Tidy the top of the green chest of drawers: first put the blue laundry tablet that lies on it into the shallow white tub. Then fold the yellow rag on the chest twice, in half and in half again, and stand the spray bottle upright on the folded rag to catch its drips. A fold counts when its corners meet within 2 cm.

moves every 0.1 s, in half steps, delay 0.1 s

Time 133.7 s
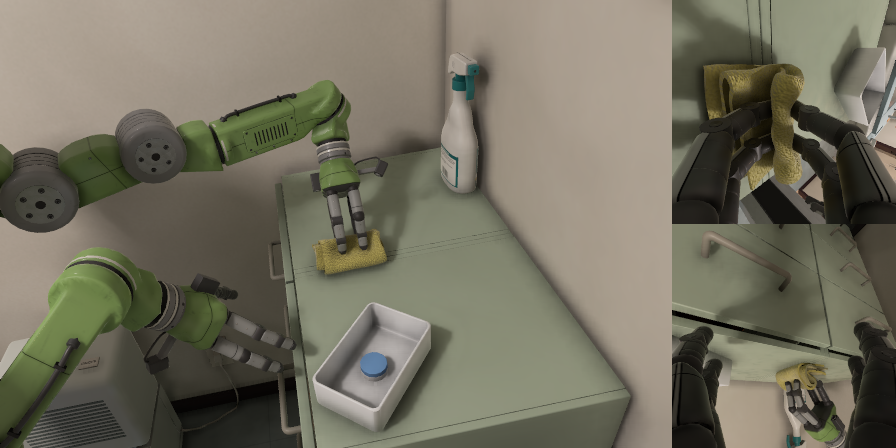C536 R453643381547577542433500574126t518426647i518574647m482574647r482426647e372627307 L492642425510574434509433426004t519509647i518489646m482489646r482509647e416589432

L499494490533500504500
L500492489535500507500
L500494489538500507500
L499496490538500507500
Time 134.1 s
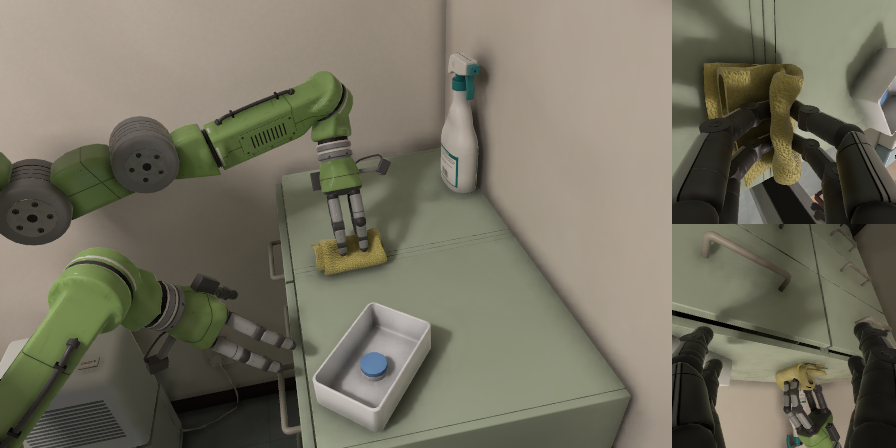C536 R452643381547577542433500574126t518426647i518574647m482574647r482426647e372627307 L492642423508587451511450414004t519508647i518488647m482488646r482509647e415589425

L499496490537500506500
L499494490531500506500
L497496491524500504500t500469481r500458470
L499496493t500482488i500530482m500529483r500472482
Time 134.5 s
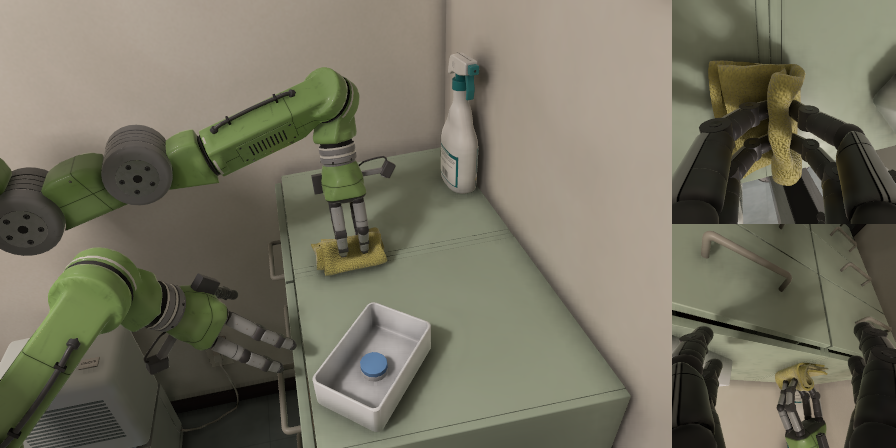C536 R453643381547577542433500574126t518426647i518574647m482574647r482426647e372627307 L492641422504596473513473405004t519508647i518488647m482488647r482508647e415589418

L500498494t500507497i500501496m500501496r500501496
L500498494t500525500i500480500m500480500r500524500
L500498492t500526500i500475500m500476500r500527500
L499496490499500499500t500521501i500477501m500477501r500526501
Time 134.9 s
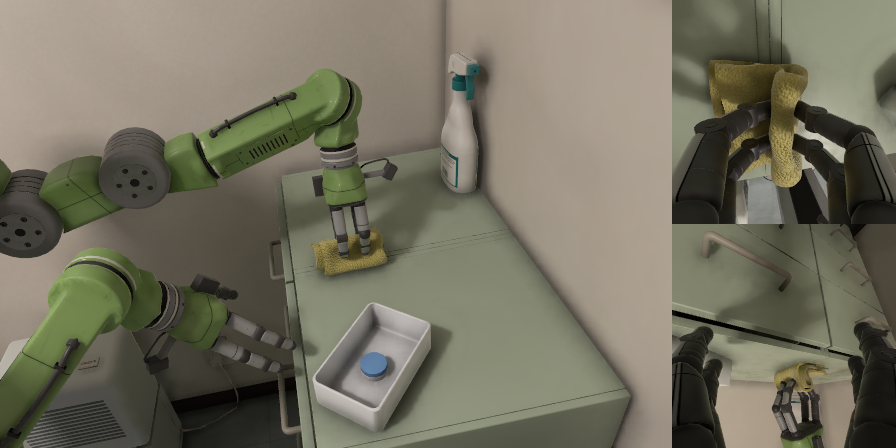C536 R453643381547577542433500574126t518426647i518574647m482574647r482426647e372627307 L492641422503598479513478403018t519518645i518484645m482483645r482515646e416589416

L499496490t500507500i500490500m500490500r500510500
L497496491497500500500t500500501i500498500m500498500r500502500
L500496492497500500500t500498500i500503500m500503500r500496500
L500496492497500500500t500490498i500515497m500515497r500485497
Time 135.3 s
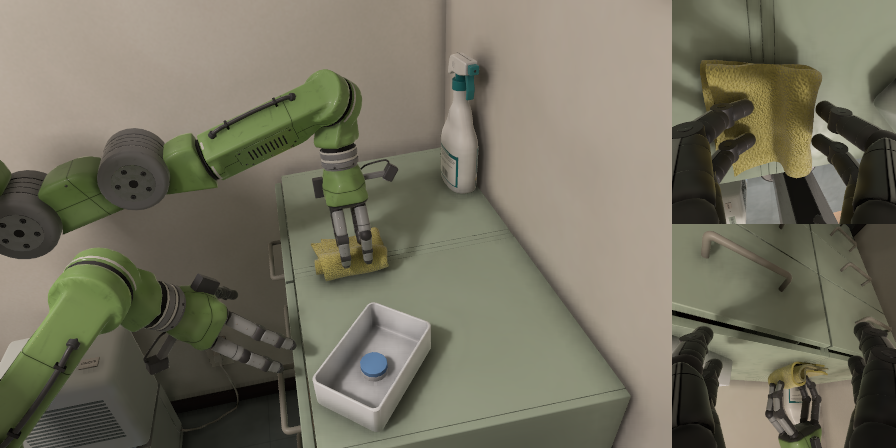C536 R453643381547577542433500574126t518426647i518574647m482574647r482426647e372627307 L492641420504597478513477403057t519536647i518464647m482463646r482537647e416589415

L500496492497500500500t500483496i500525494m500525494r500475494
L497496491t500486497i500519495m500519496r500481495
L497496491499500499500t500493499i500509499m500509499r500491499
L499496490497500500500t500498501i500501502m500501502r500499502
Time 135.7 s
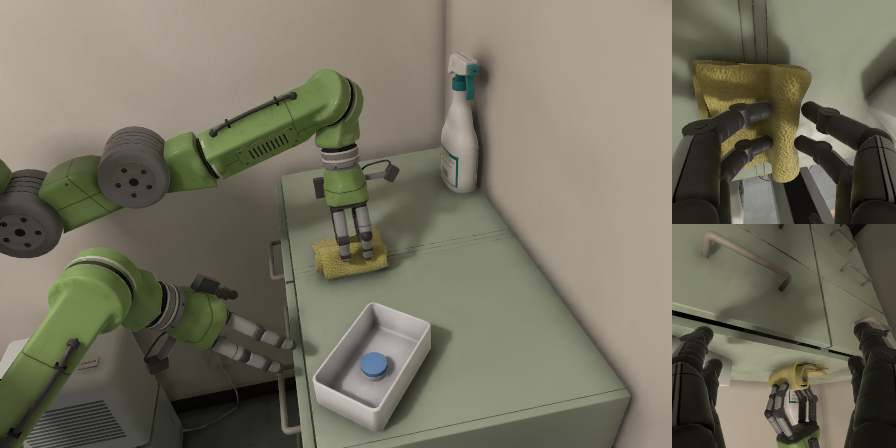C536 R453643381547577542433500574126t518426647i518574647m482574647r482426647e372627307 L493640418503597476513476404020t519521644i518485642m482484642r482516642e416589415

L500496492496500499500t500500502i500498503m500498503r500502503
L499498493i500497502m500498502r500502502
L499496493
Lt500500501i500499501m500499501
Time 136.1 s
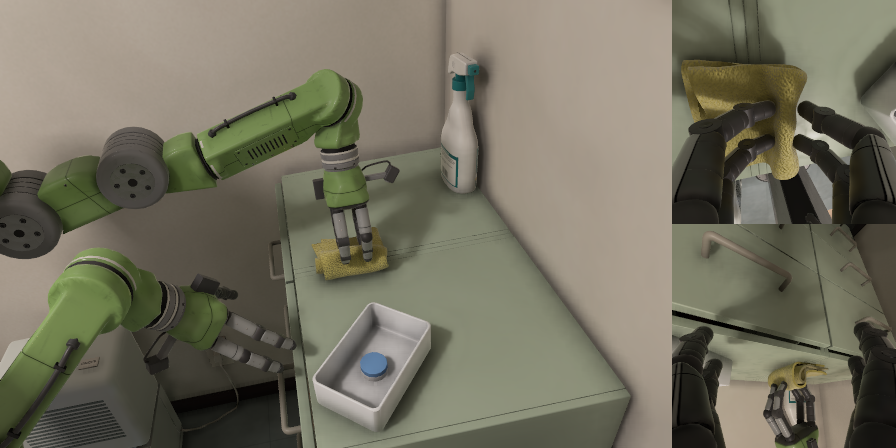C536 R453643381547577542433500574126t518426647i518574647m482574647r482426647e372627307 L493640417504596474513474404019t519520645i518484645m482483645r482517645e415589415

Li500499501r500501501
Lm500499501
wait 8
Lt500502500i500498501m500498500r500502500
Lt500508501i500491501m500492501r500509501
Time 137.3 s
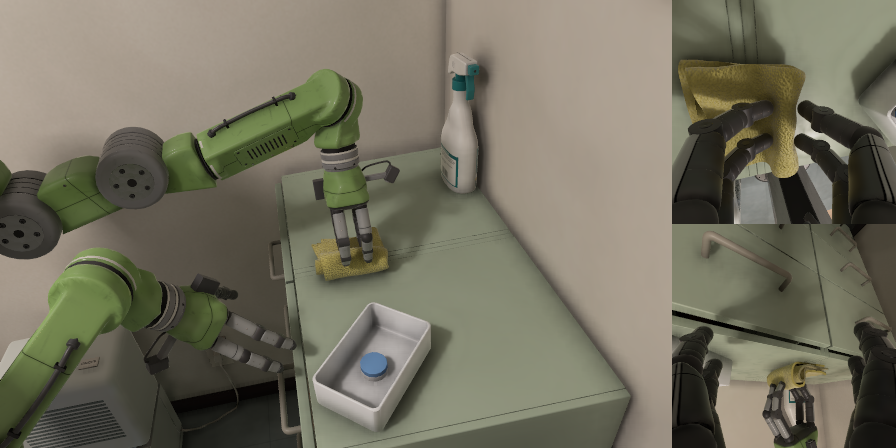C536 R453643381547577542433500574126t518426647i518574647m482574647r482426647e372627307 L493640416504596474513474404021t519520646i518482646m482481646r482518646e416588415

Lt500514501i500484501m500484501r500516501
Lt500514500i500483500m500484500r500516500
hold
hold
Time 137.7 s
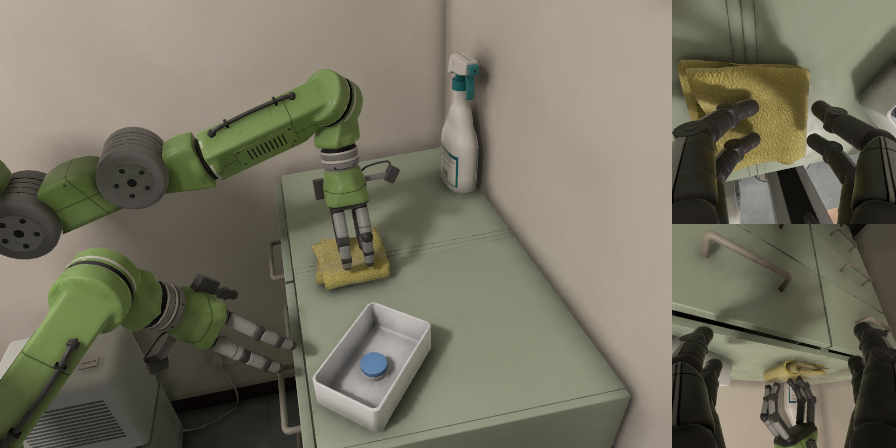C536 R453643381547577542433500574126t518426647i518574647m482574647r482426647e372627307 L493640416504596474513474404052t519535647i518466647m482466647r482534647e416588415

hold
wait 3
Re497486497 L497490500t500495500i500506500m500506500r500494500
L497480503t500489500i500511500m500511500r500489500
L496470504501504499500t500488500i500512500m500512500r500488500e501486501
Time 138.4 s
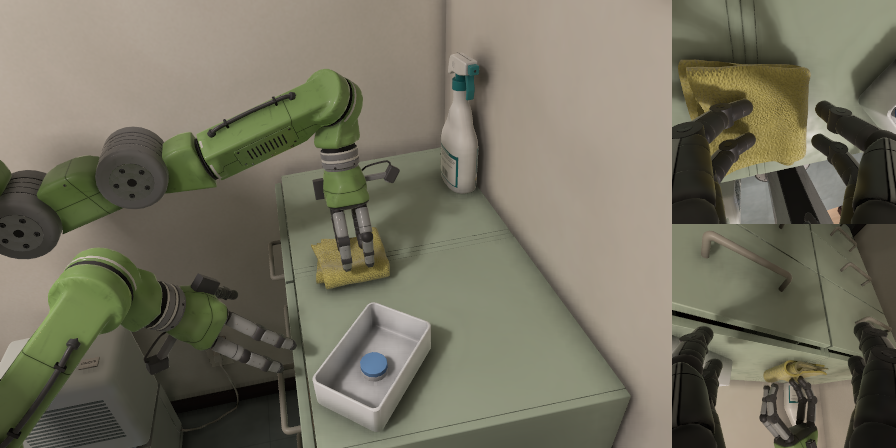C536 R453643381547578542433500574126t518426647i518574647m482574647r482426647e371627307 L493639416504596474513473404056t519535646i518464647m482464647r482536647e415588415

L491472506506510497500t500488500i500512500m500512500r500488500e499496499
L489476506511520494500t500497499i500505499m500505499r500495499e493504493
L484490507517528492500t500488496i500518494m500519494r500481494
L480500508520532492500t500497500i500504500m500504500r500496500
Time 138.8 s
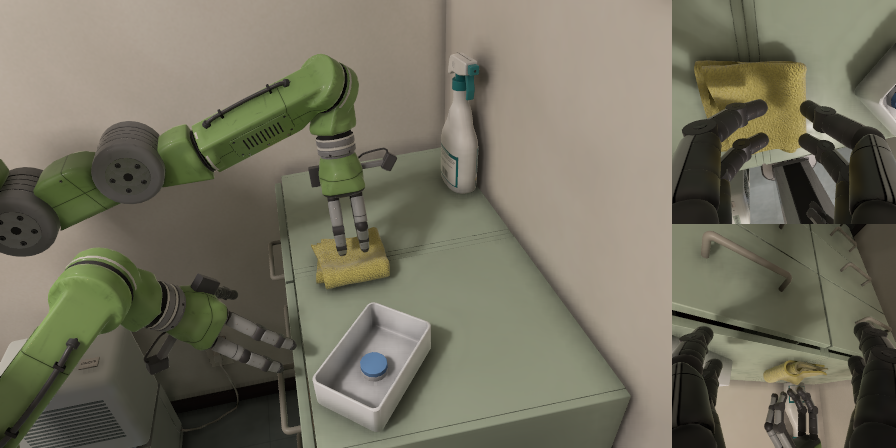C536 R453643381547577542433500574126t518426647i518574647m482574647r482426647e371626307 L492634418505597477505477403028t519522646i518477646m482478646r482523647e415586414

L480500508520534492500t500494499i500509498m500509498r500491498
L480500508520534492500t500485494i500521491m500521491r500479491
L482500510518534490500t500502502i500496502m500496502r500504502
L482502510518532490500
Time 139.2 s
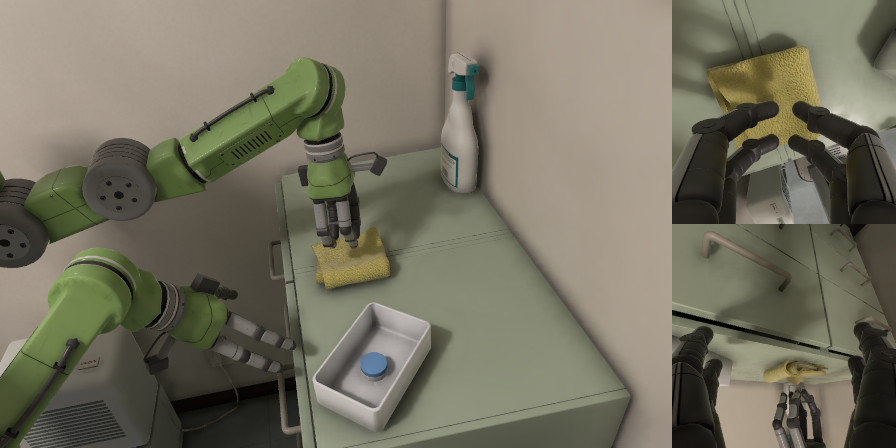C536 R453643381547577542433500574126t518426647i518574647m482574647r482426647e371626307 L488634420508599489481491402003t519511643i518492642m482492642r482508642e410592411

L482502510520532492500i500487505
L480500508520532492500
L480500508520534492500
L480502508521534490500m500499500
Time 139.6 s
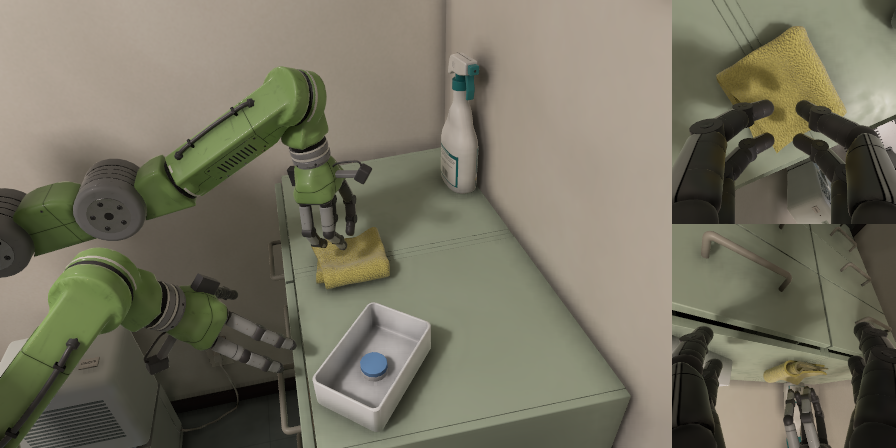C536 R453643381547577542433500574126t518426647i518574647m482574647r482426647e371626307 L485635423513599500459506409020t519518647i518482646m482482647r482518647e405599409

L482502510521532490500
L482502510520532492500
L482502510520532492500
L480502511520532492500
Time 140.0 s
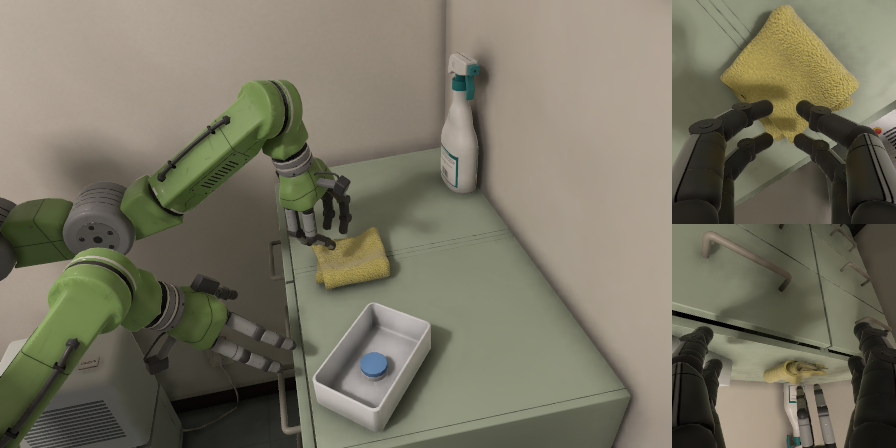C536 R453643381547577542433500574126t518426647i518574647m482574647r482426647e371626307 L482635425522597510440522423021t519518647i518482646m482482647r482518647e399607407

L479502510518532490500
L479502510518534490500
L482502510520534492500
L482502510521532490500
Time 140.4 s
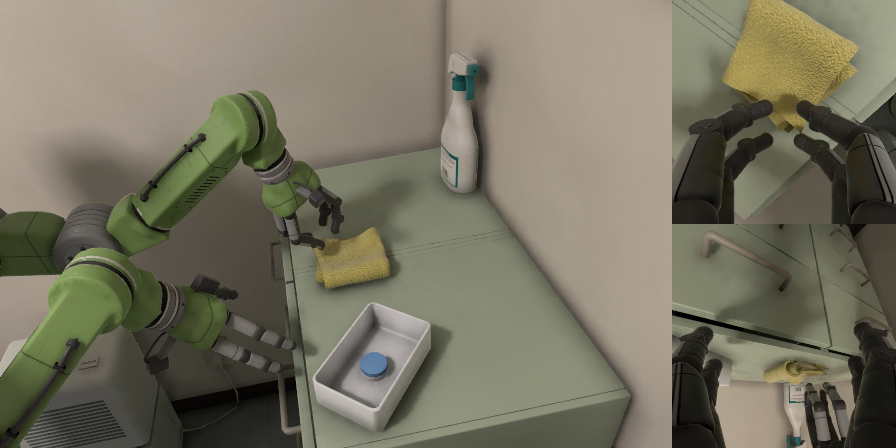C536 R453643381547577542433500574126t518426647i518574647m482574647r482426647e371626307 L478636428532593517426536443021t519518647i518482646m482482647r482518647e392615406

L480502511521532490500
L480502511520532492500
L480502511518532490500
L483506508517528492500
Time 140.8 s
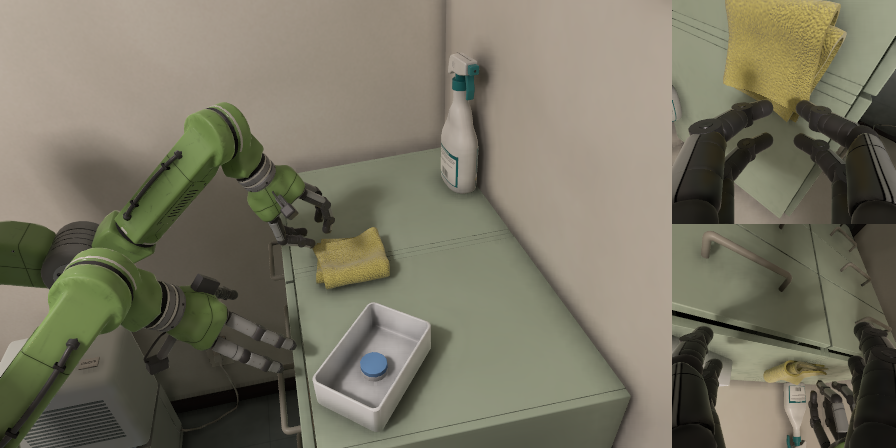C536 R453643381547577542433500574126t518426647i518574647m482574647r482426647e371626307 L475636430542588521418547468021t519518647i518482646m482482647r482518647e384622405

L486510508514524494500
L491518506509514497500
L497526503503506497500
L499530499
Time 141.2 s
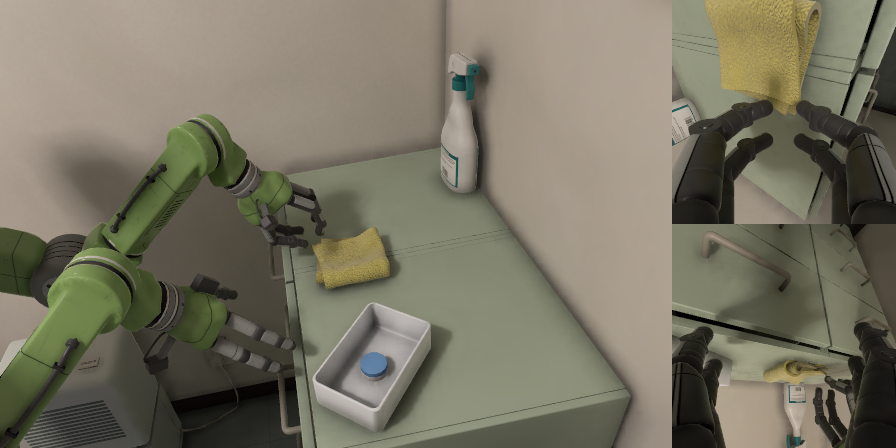C536 R452643381547577542433500574126t518426647i518574647m482574647r482426647e371626307 L472638432550584522417553486021t519518647i518482646m482482647r482518647e378628405

L500528497
L501520499
L503510500
L508502500
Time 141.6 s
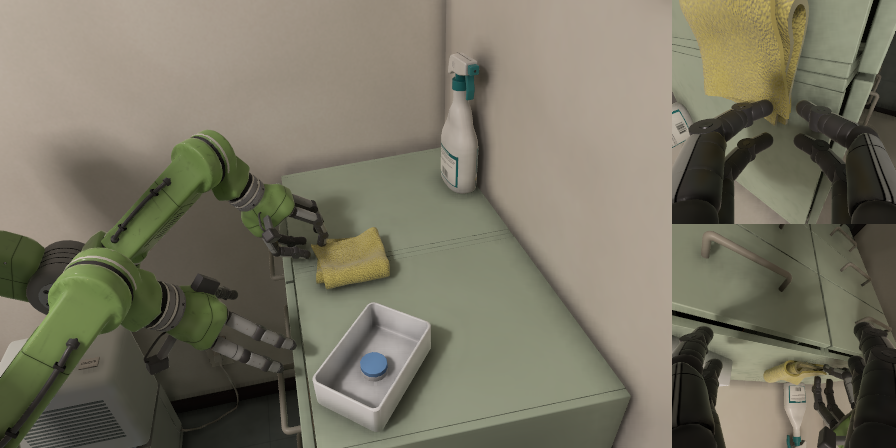C536 R453643381547577542433500574126t518426647i518574647m482574647r482426647e371626307 L473644432551583521417554487021t519518647i518482646m482482647r482518647e376630404

L513500501
L513498501
L508498500
hold
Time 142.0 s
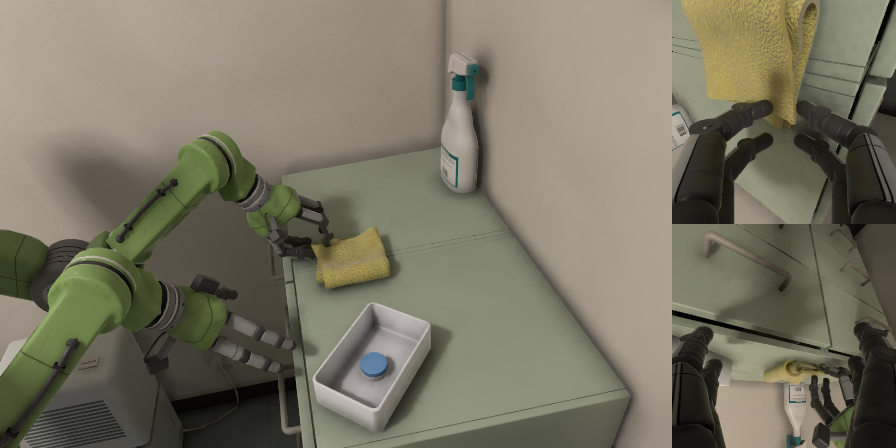C536 R453643381547577542433500574126t518426647i518574647m482574647r482426647e371626307 L475645433551584521417554487021t519518647i518482646m482482647r482518647e378629405

hold
hold
L500498500500500506500t500494499i500504500m500505500r500495500
L503496500500500514500
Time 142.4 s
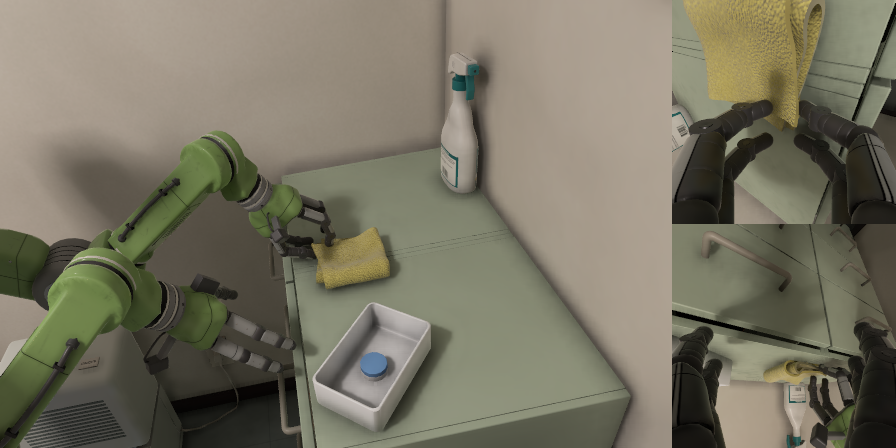C536 R452643381547577542433500574126t518426647i518574647m482574647r482426647e371626307 L476645433550584521417554487020t519518647i518482646m482482647r482518647e378629405

L506494500497500523500t500494500i500505500m500505500r500494500
L506492500496500527500t500495500i500505500m500505500r500494500
L507490501496500530500t500495500i500505500m500505500r500494500
L507490501496500530500t500495500i500505500m500505500r500494500
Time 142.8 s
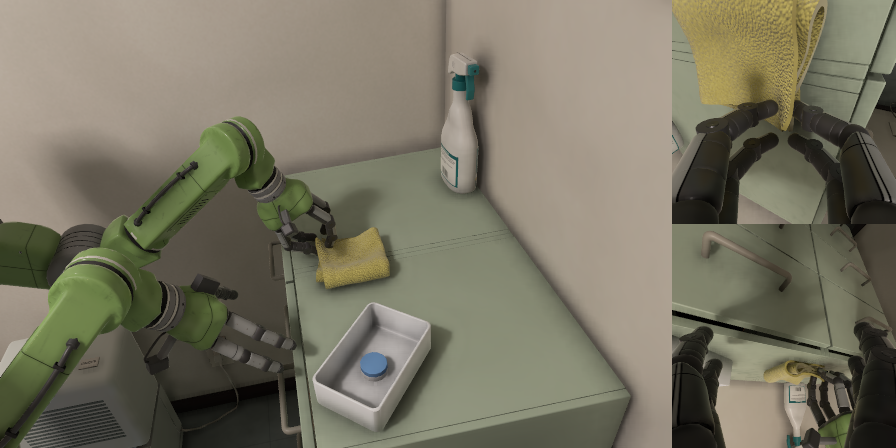C536 R453643381547577542433500575126t518426647i518574647m482574647r482426647e371626307 L477644433536591520409539486007t519510647i518487647m482488647r482511647e386624406

L507492501496500527500t500495500i500506500m500505500r500494500
L506492500496500524500t500494500i500506500m500505500r500494500
L504494499497500517500t500493499i500508499m500506500r500494500
L503494500497500511500t500497498i500504498m500507499r500494499
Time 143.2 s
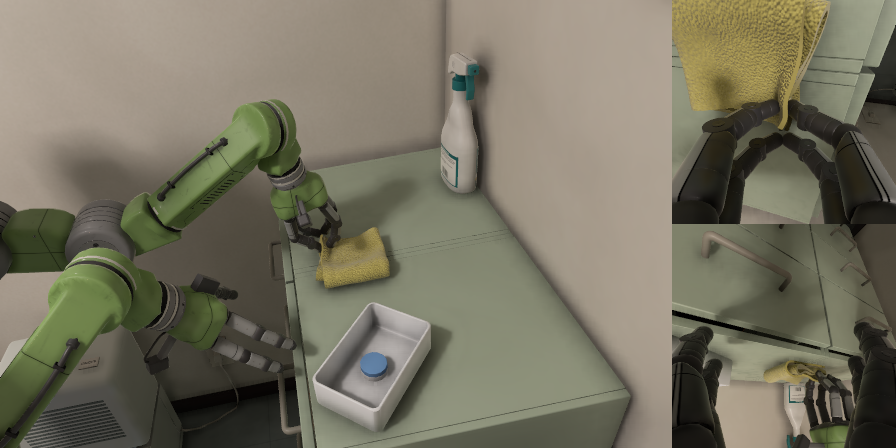C536 R453643381547577542433500575126t518426647i518574647m482574647r482426647e371626307 L478643433519597517403521485003t519508648i518489649m482492648r482506648e396615408

Lt500495498i500506497m500504498r500496498
L499496499500500503500t500483492i500522489m500519489r500480489
L499498499t500473485i500537478m500533478r500466477
Lt500467478i500546467m500542468r500458466
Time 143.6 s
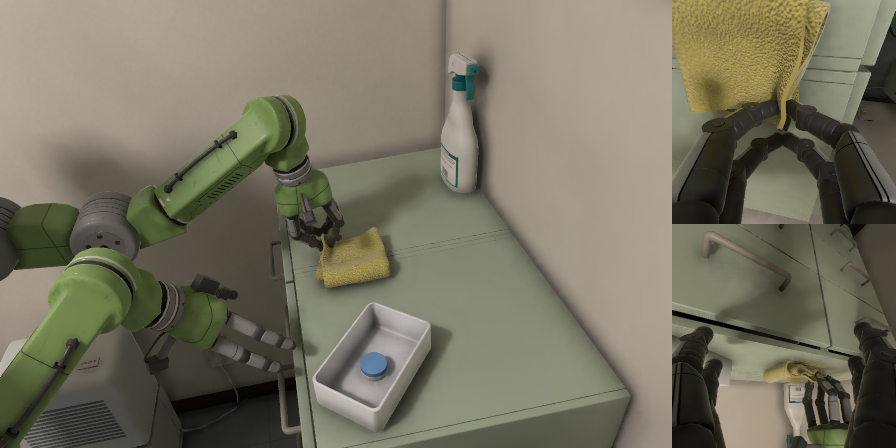C536 R453643381547577542433500574126t518426647i518574647m482574647r482426647e371626307 L478642433515598516403517485001t519506648i518489648m482494647r482505648e399611409

L500496500500502500500m500541469r500458467
L501490501500506500500
L504484504501508499500
L506480506501510499500
L506486509500510500500
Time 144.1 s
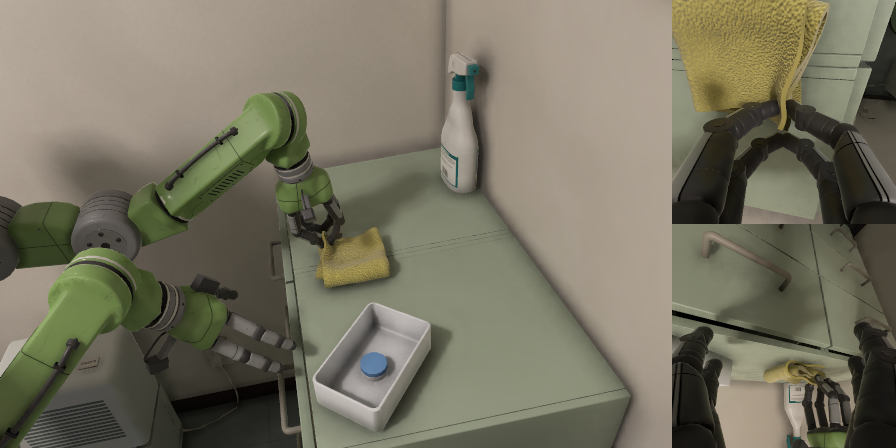C536 R453643381547577542433500574126t518426647i518574647m482574647r482426647e371626307 L479641434515597516402517489000t519506648i518490648m482495647r482504647e400610409

L507492510500510500500
L507500513500510500500
L506504511500510500500
L503508509500508500500
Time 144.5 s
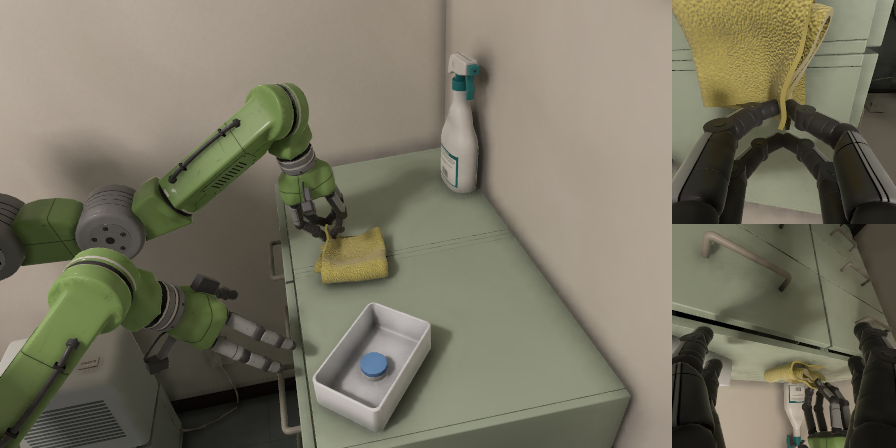C536 R453643381547577542433500574126t518426647i518574647m482574647r482426647e371626307 L481639436516597515402517496000t519506648i518490648m482495647r482504647e402609411

L501510507
L499512504
L499508501
L499504499
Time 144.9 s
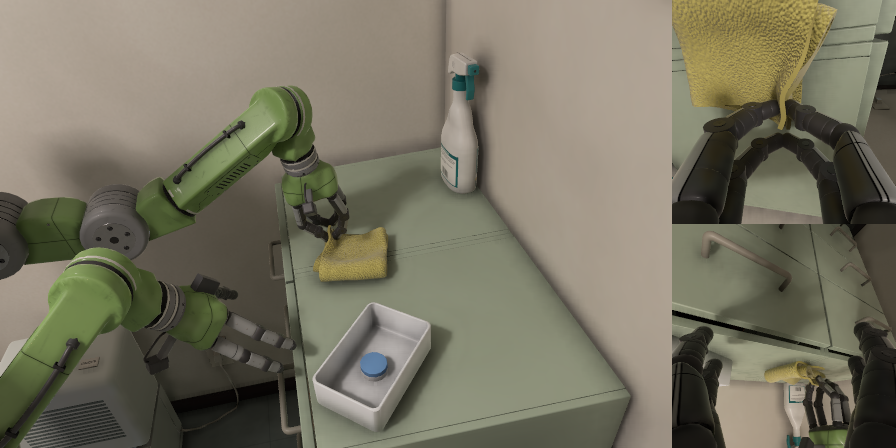C536 R453643381547577542433500574126t518426647i518574647m482574647r482426647e371626307 L482642438517598514401517499000t519506648i518490648m482495647r482504647e402610412

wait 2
Li500544469m500540470r500459468
Lt499477485i500534478m500530479r500469478
Lt499495495i500513493m500509494r500492493
Lt500508499i500497499m500492500r500509499
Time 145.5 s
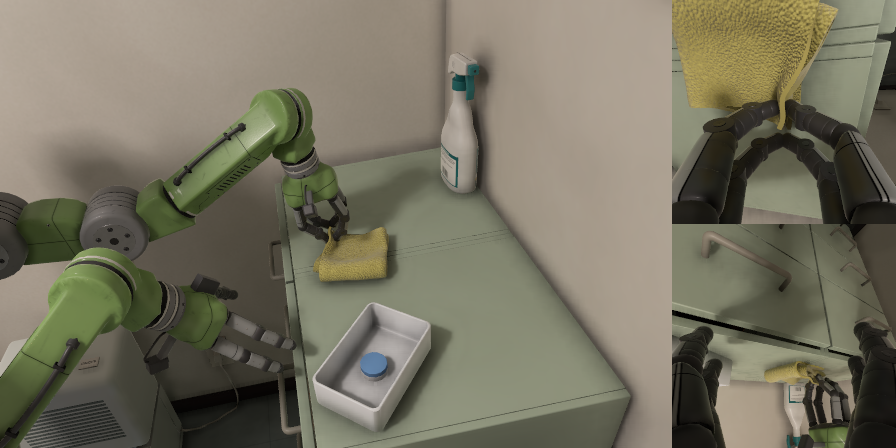C536 R453643381547577542433500574126t518426647i518574647m482574647r482426647e371626307 L482642438517597514401517499000t519506647i518490648m482494647r482504647e402611411

Lt500509499i500494499m500490500r500511500
Lt500509500i500493500m500491501
Lt500504500
Li500499500
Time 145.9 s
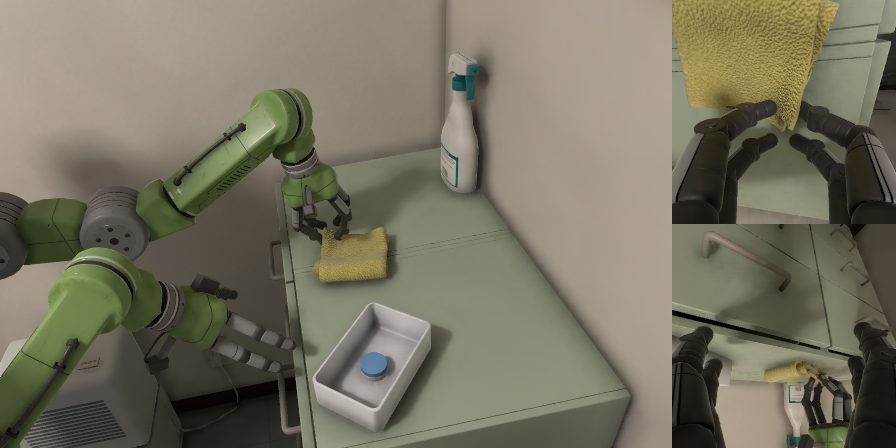C536 R453643381547577542433500574126t518426647i518574647m482574647r482426647e371626307 L482642438517597514401517499016t519517646i518485646m482486646r482514646e402611411

Lt500499500
hold
Lt500498500i500504499m500504499r500495499
Lt500494498i500509497m500510497r500490497
Lt500492497i500512495m500513495r500487495
L496498499t500502501i500497501m500496501r500505501
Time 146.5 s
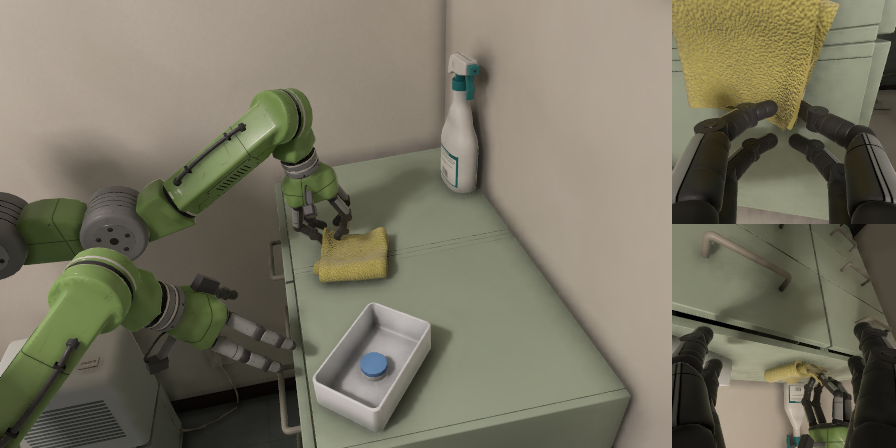C536 R453643381547577542433500574126t518426647i518574647m482574647r482426647e371626307 L482642438517597514401517499010t519514646i518488645m482488646r482511646e402611411

L493498499i500493503
L493500499t500505502i500492503
L493498499t500501500i500496501r500503501
L493498499i500499500
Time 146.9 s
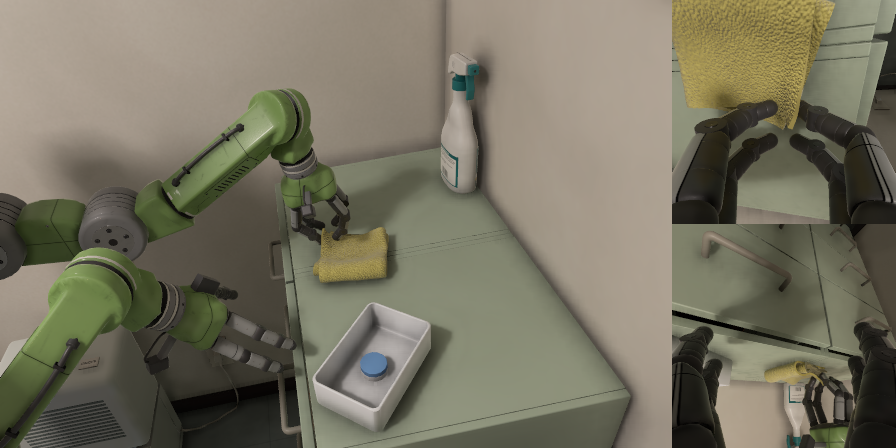C536 R453643381547577542433500574126t518426647i518574647m482574647r482426647e371626307 L481643438517597514401517499014t519516647i518485647m482486646r482515646e401611411

L493498499
hold
hold
hold
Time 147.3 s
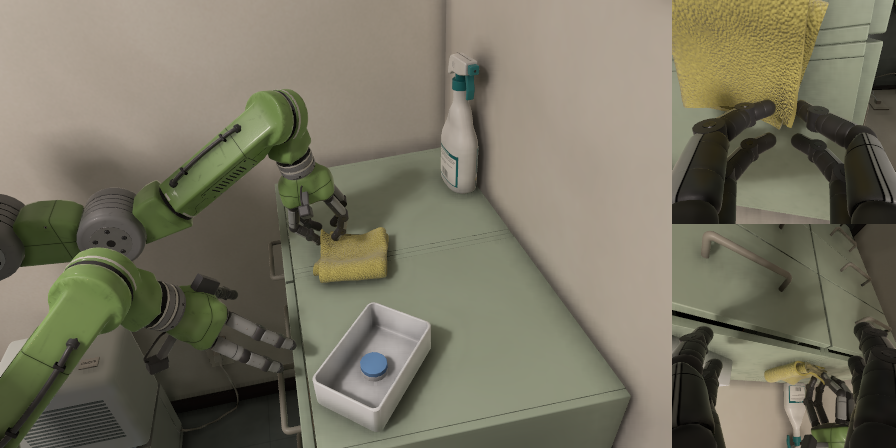C536 R453643381547577542433500574126t518426647i518574647m482574647r482426647e371626307 L480643438517597514402517499015t519515646i518484647m482485646r482515647e400611411

L499494499
L499490499t500498500i500503500m500502500r500497500
L499490499t500496500i500505500m500504500r500495500
L500492500t500496500i500505500m500505500r500495500
L500492500t500496500i500505500m500505500r500495500
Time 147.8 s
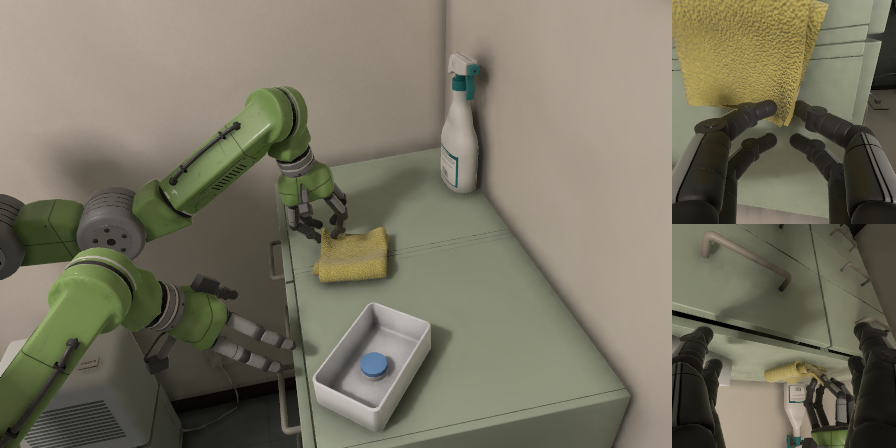C536 R453643381547577542433500574126t518426647i518574647m482574647r482426647e371626307 L480641437517597514402517499011t519513646i518486647m482486646r482513647e401611411

L500494500t500496500i500505500m500505500r500495500
Lt500496500i500505500m500505500r500495500
L500498497t500495500i500506500m500505500r500494500
Lt500494500i500507499m500505500r500494500
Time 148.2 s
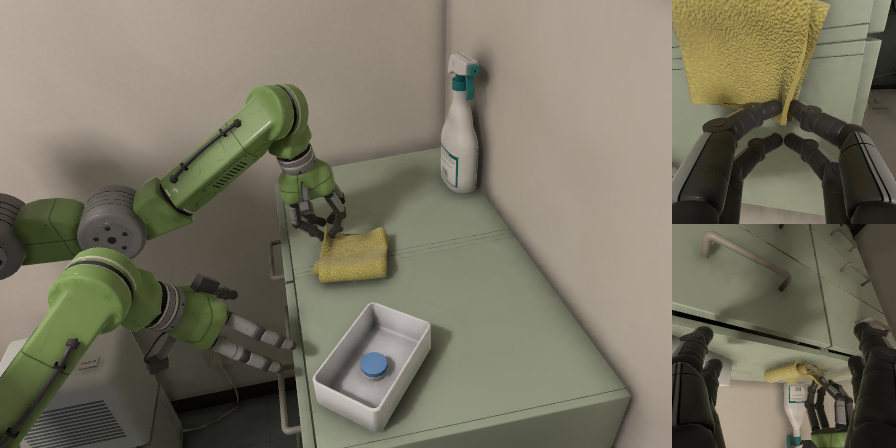C536 R453643381547577542433500574126t518426647i518574647m482574647r482426647e371626307 L480641438517598514401517499003t519510647i518491647m482492647r482507647e401610411

Lt500493499i500508498m500506499r500493499
Lt500498499i500504498m500507499
Lt500485493i500522490m500519491r500481490
Lt500474485i500537477m500533478r500466477
Lt500466478i500546465m500542466r500457465
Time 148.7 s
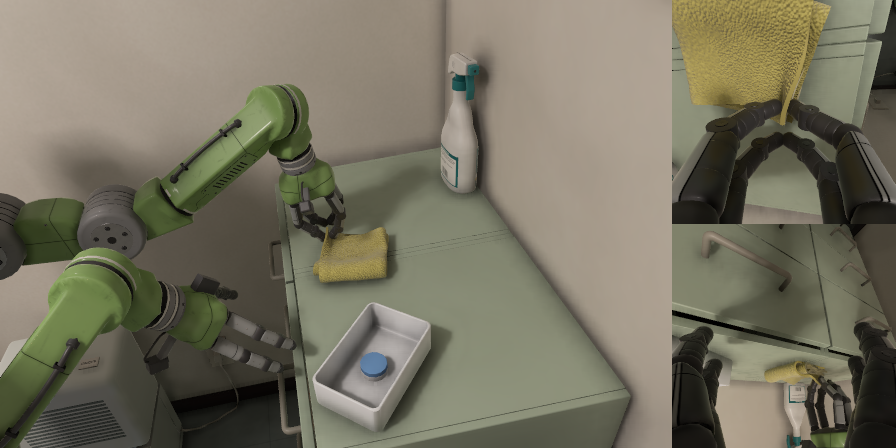C536 R453643381547577542433500574126t518426647i518574647m482574647r482426647e371626307 L481641437517597514401517499002t519509648i518491648m482494648r482505648e401610411

Li500545466m500541467
Lm500541468r500458467
hold
hold
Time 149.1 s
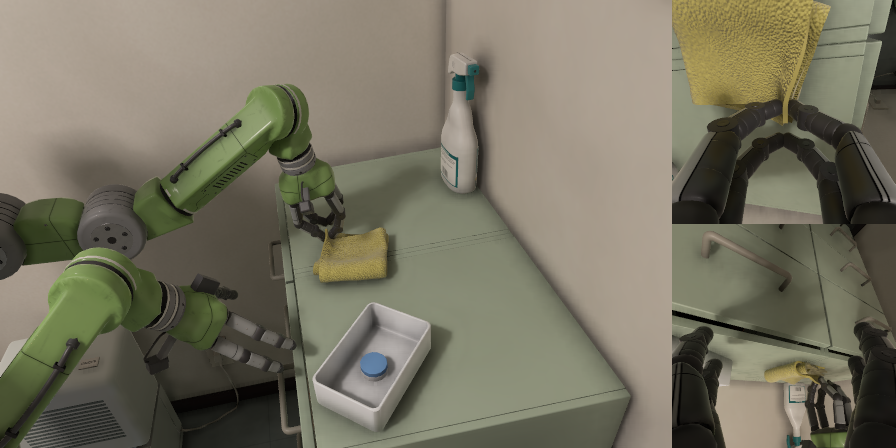C536 R453643381547577542433500574126t518426647i518574647m482574647r482426647e371626307 L481641437517597514401517499000t519508648i518492648m482495647r482504647e401610411

hold
hold
hold
hold
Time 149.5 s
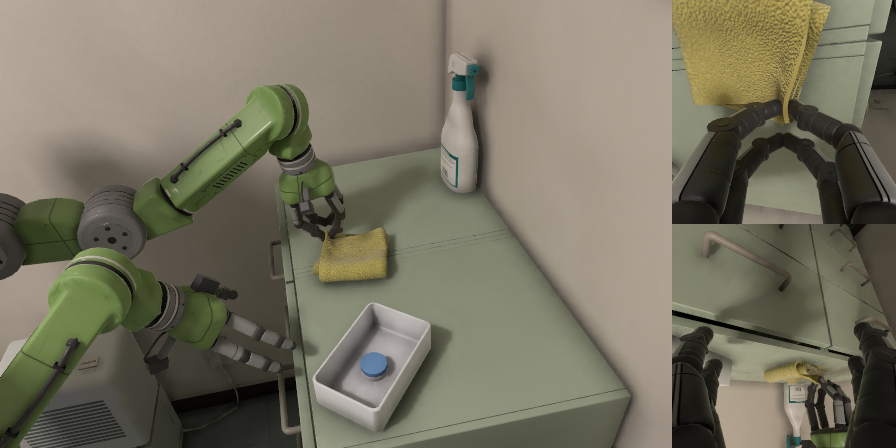C536 R453643381547577542433500574126t518426647i518574647m482574647r482426647e371626307 L481641437517597514401517499000t519508648i518492648m482495647r482504647e401610411

hold
hold
hold
hold
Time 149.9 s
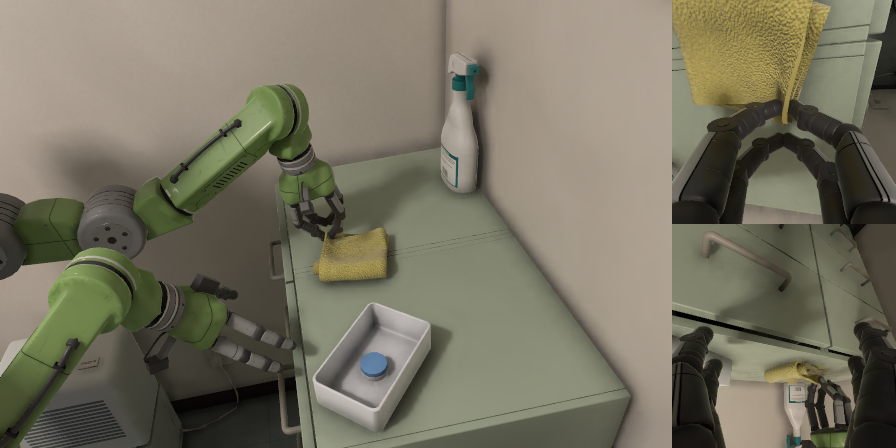C536 R453643381547577542433500574126t518426647i518574647m482574647r482426647e371626307 L481641437517597514401517499000t519508648i518492648m482495647r482504647e401610411

hold
hold
hold
hold
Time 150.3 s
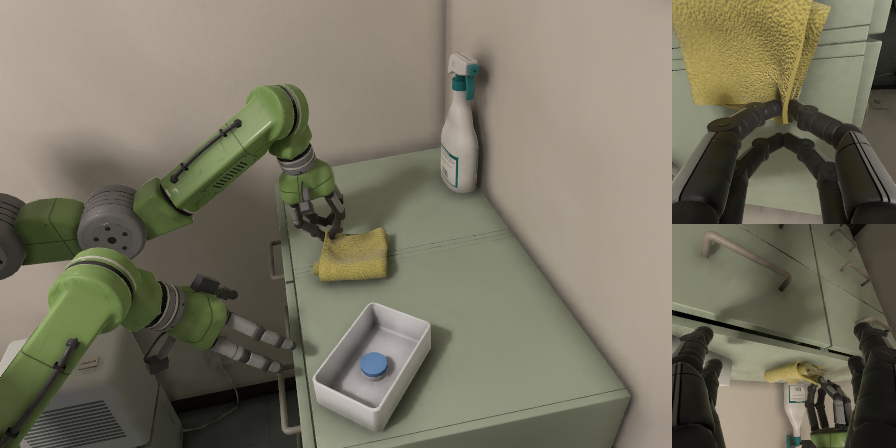C536 R453643381547577542433500574126t518426647i518574647m482574647r482426647e371626307 L481641437517597514401517499000t519508648i518492648m482495647r482504647e401610411

hold
hold
hold
hold
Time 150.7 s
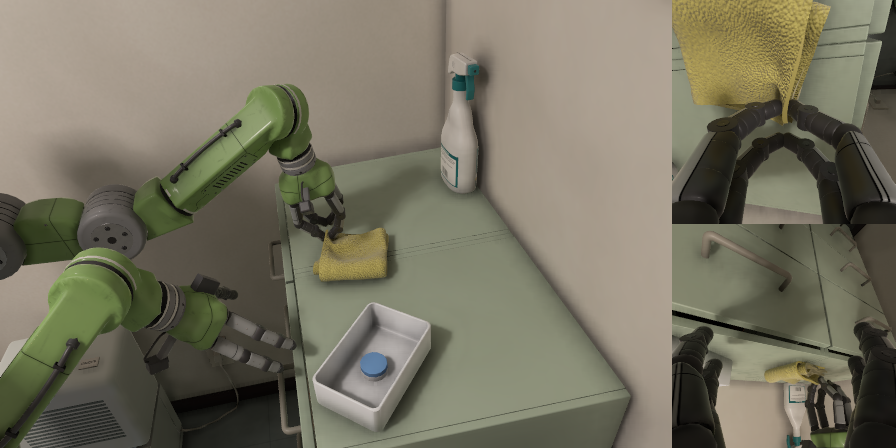C536 R453643381547577542433500574126t518426647i518574647m482574647r482426647e371626307 L481641437517597514401517499000t519508648i518492648m482495647r482504647e401610411

hold
hold
hold
hold
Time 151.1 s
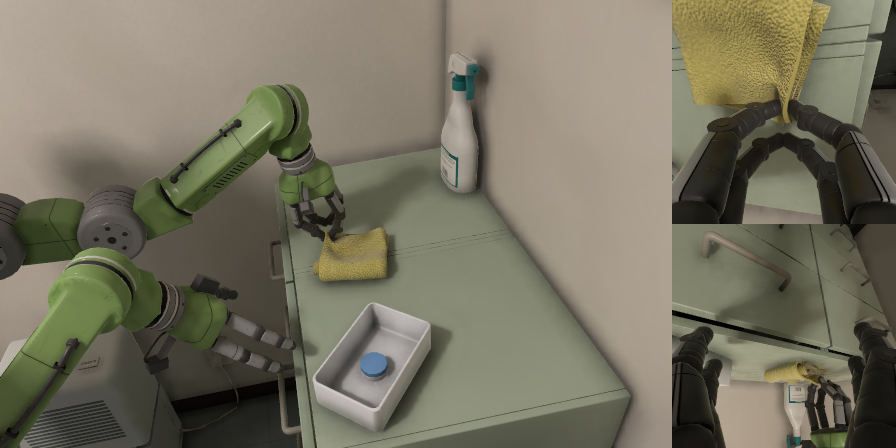C536 R453643381547577542433500574126t518426647i518574647m482574647r482426647e371626307 L481641437517597514401517499000t519508648i518492648m482495647r482504647e401610411

hold
hold
hold
hold
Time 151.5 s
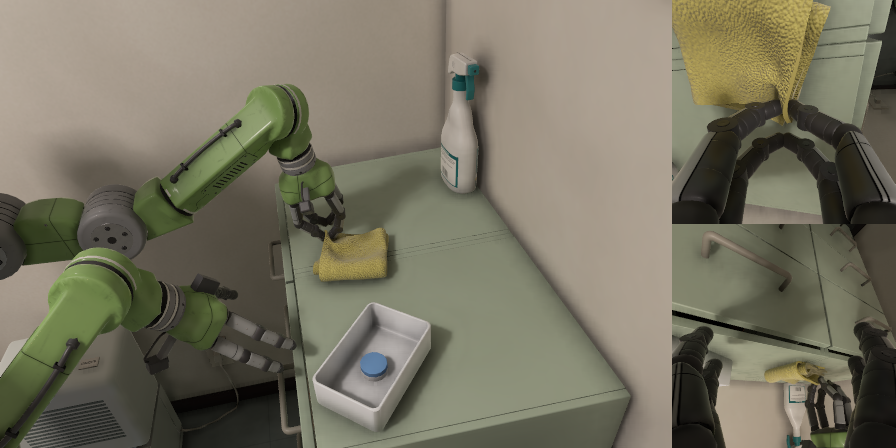C536 R453643381547577542433500574126t518426647i518574647m482574647r482426647e371626307 L481641437517597514401517499000t519508648i518492648m482495647r482504647e401610411

hold
hold
hold
hold
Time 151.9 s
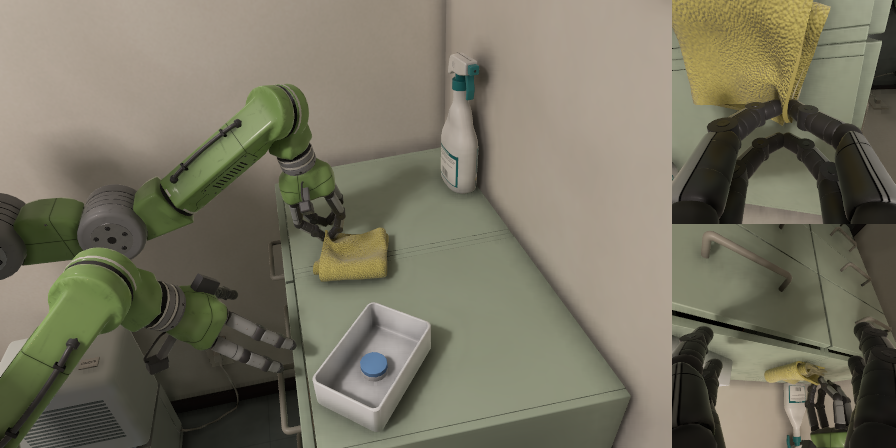C536 R453643381547577542433500574126t518426647i518574647m482574647r482426647e371626307 L481641437517597514401517499000t519508648i518492648m482495647r482504647e401610411

hold
hold
hold
hold
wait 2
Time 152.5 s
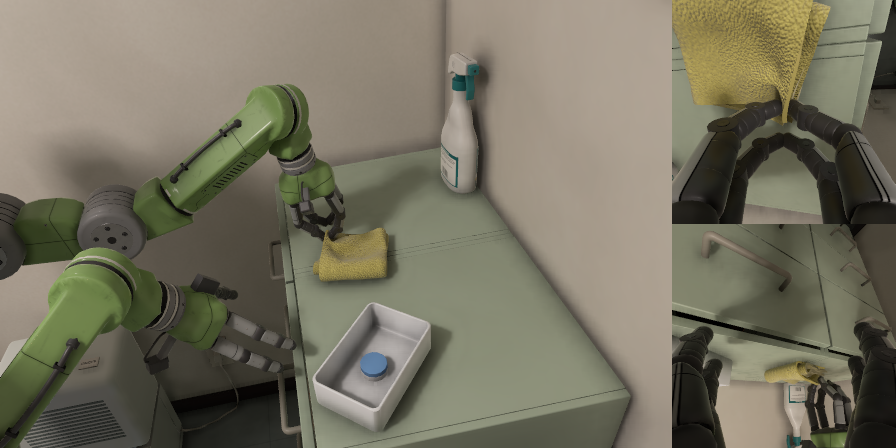C536 R453643381547577542433500574126t518426647i518574647m482574647r482426647e371626307 L481641437517597514401517499000t519508648i518492648m482495647r482504647e401610411

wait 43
L499496501
L500494503500502500500
L503492503499504499500
L506492506499504499500
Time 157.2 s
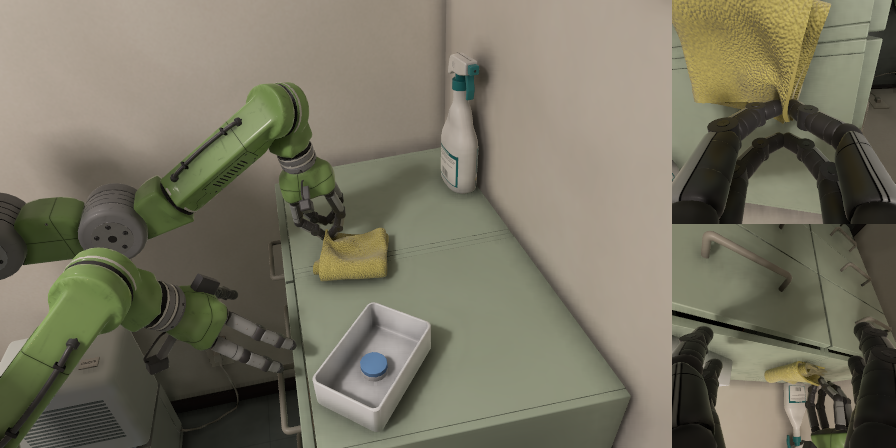C536 R453643381547577542433500574126t518426647i518574647m482574647r482426647e371626307 L481640438517598514401517500000t519508648i518492648m482495647r482504647e401610412

L507492507500506500500
L508494509500508500500
L510498510500510500500
L508502511501508499500
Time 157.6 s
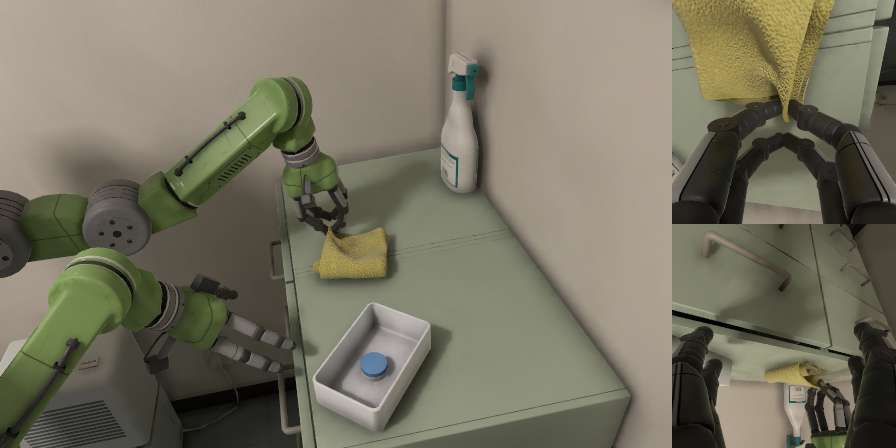C536 R453643381547577542433500574126t518426647i518574647m482574647r482426647e371626307 L483639440518598513402517505000t519508648i518492648m482495647r482504647e403609413

L507504510501508499500
L507504507500506500500
L504504504500504500500
L501502501
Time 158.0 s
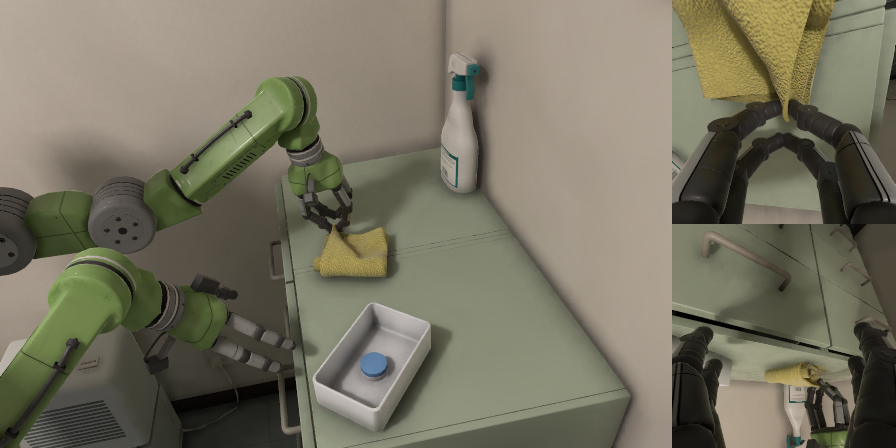C536 R453643381547577542433500574126t518426647i518574647m482574647r482426647e371626307 L485640442518598512402517510000t519508648i518492648m482495647r482504647e404608414

L500498500500502497500
hold
hold
hold
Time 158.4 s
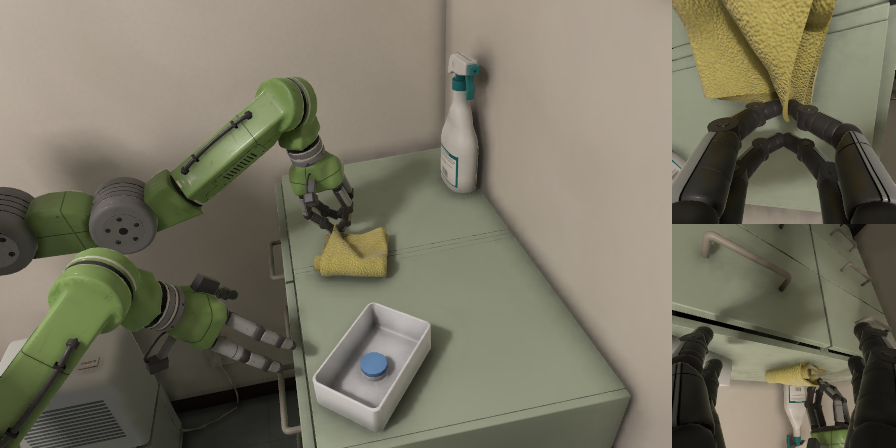C536 R452643381547577542433500574126t518426647i518574647m482574647r482426647e371626307 L485640442520597512402518511000t519508648i518492648m482495647r482504647e404609415

L499496499
L500492497500502503500
L503486494500504503500
L506480492500504503500
L509476489501506504500
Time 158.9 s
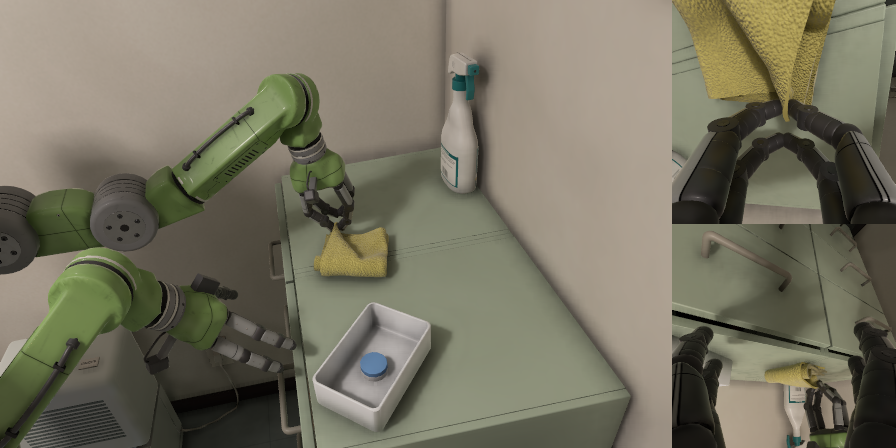C536 R453643381547577542433500574126t518426647i518574647m482574647r482426647e371626307 L486639441518598511402517513000t519508648i518492648m482495647r482504647e405607415

L510472487501506504500
L510472487501508504500
L510472487501508504500
L513476487500508506500
